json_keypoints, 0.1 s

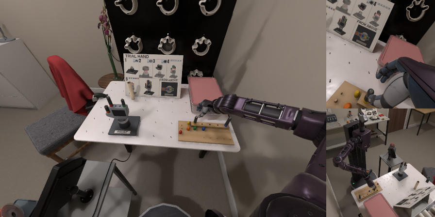R 508 -313 129, 12 32 -94, 94 -35 0, 34, tips 13 16 104, 20 63 105, 5 63 105, -8 34 55, -18 33 50. Base. Head -14 46. Camera 128 -23 613, 68 -16 -72, -24 -97 0
{"arm": {"points": [494.0, -351.5, 242.0, 482.9, -304.0, 129.1, 533.4, -322.9, 129.1], "thumb": [13.2, 16.2, 104.2], "index": [20.2, 62.7, 105.3], "middle": [5.5, 62.7, 105.0], "ring": [-8.4, 34.0, 55.2], "little": [-18.0, 33.0, 49.9]}, "base": [0.0, 0.0, 0.000], "head": [-0.239, 0.800]}

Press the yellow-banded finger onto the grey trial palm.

{"arm": {"points": [491.0, -364.1, 225.5, 480.7, -316.3, 112.6, 530.9, -336.2, 112.5], "thumb": [13.1, 16.3, 104.2], "index": [20.1, 63.0, 105.4], "middle": [5.5, 62.5, 105.0], "ring": [-8.4, 34.0, 55.1], "little": [-17.8, 33.1, 49.9]}, "base": [-0.1, 0.2, 0.000]}
